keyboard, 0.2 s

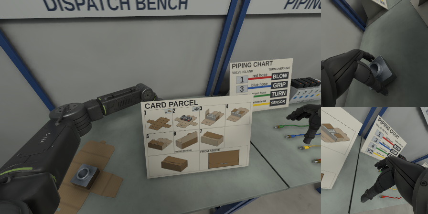R 440 312 266, 0 100 0, 28 0 96, 81, tips 13 -10 103, 18 89 104, 3 89 105, -11 90 102, -24 88 86. L 4 501 540, 0 100 0, -79 0 -62, 81, tips 12 11 103, 19 -89 104, 5 -90 105, -9 -34 55, -18 -34 49. Base. Camera 534, 0 64 76, 100 0 0

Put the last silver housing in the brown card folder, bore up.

L> f2
